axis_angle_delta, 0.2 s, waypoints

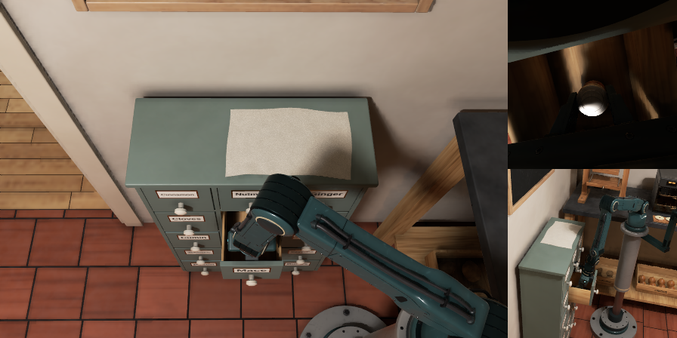R 432 63 649, 18 -18 -97, -71 -71 0, 40. Camera 206 302 1792, 29 -31 -91, -71 -70 1

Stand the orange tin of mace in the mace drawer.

rotation: 0.93 -0.05 0.37 0.1; gripper: 3.1
